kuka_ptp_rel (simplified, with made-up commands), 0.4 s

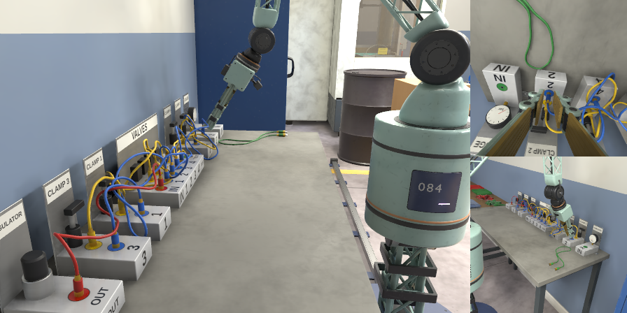R joints 112 36 134 -36 -23 12, -168 -684 938, 3 -53 -85, 100 5 1, 23. Torso joints 155. Camera 1160 -372 1249, -94 -16 -31, -17 99 -1

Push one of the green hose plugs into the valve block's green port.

PTP_REL {A1 -2.26, A2 -8.85, A3 1.21, A4 -2.15, A5 15.56, A6 0.64}
